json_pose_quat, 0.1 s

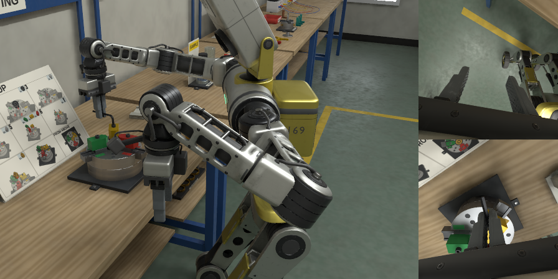R 490 -200 158, -5 4 -100, -64 -77 0, 5. L 260 420 222, 0 0 -100, -13 -99 0, 62. Base. Camera 210 1190 725, -4 -90 -43, -100 4 2
{"right": {"position": [0.490, -0.200, 0.158], "rotation": [0.012, -0.940, 0.338, 0.031], "gripper": 0.005}, "left": {"position": [0.260, 0.420, 0.222], "rotation": [0.000, -0.998, 0.068, -0.001], "gripper": 0.062}, "base": [0.000, 0.000, 0.000]}

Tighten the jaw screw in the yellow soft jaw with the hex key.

{"right": {"position": [0.488, -0.202, 0.159], "rotation": [0.010, -0.931, 0.365, 0.016], "gripper": 0.000}}
